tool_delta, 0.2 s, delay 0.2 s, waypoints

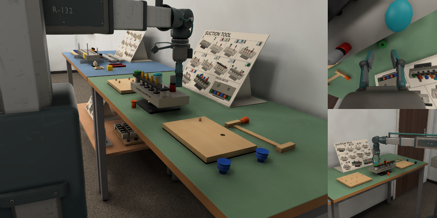R 60 224 1001, 0 100 0, 1 0 100, 45. Base. Camera 1109, 1 32 95, 100 -2 0

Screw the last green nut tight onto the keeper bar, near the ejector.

R500500542500500495500 B500500500
